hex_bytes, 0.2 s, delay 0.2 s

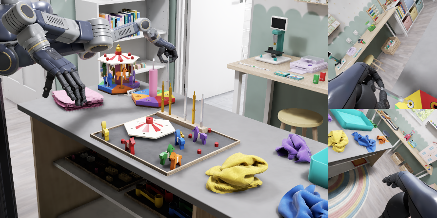R -264 431 1227, 1 100 0, 93 -1 -37, 96, tips 15 -12 123, 21 106 124, 4 106 125, -13 107 122, -28 104 102. L 37 624 2306, 8 100 3, -96 9 -25, 0, tips 18 -35 106, 19 -54 108, 7 -45 65, -10 -41 58, -21 -41 53. Base. Camera 816, 1 35 94, 100 -2 0

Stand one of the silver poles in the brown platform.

80080080080080080000080080080080080080080080080080080080080080080080A803810800800800FFF800800800800800800800800800800800800800800800800800800
